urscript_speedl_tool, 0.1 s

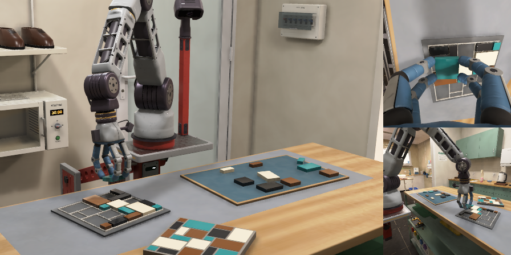R -213 489 1456, 13 98 -12, 72 -18 -67, 41, tips 18 -28 146, 18 28 146, -18 28 146, -18 -28 146. Camera 570, 1 23 97, 100 -2 0

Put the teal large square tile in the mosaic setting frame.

speedl(in_tool([-0.028, -0.037, 0.079, -0.04, -0.02, -0.05]), a=5)
rq_move(203)
set_thumb([0.000, 0.000, 0.000])
set_index([0.000, 0.000, 0.000])
set_middle([0.000, 0.000, 0.000])
set_ring([0.000, 0.000, 0.000])
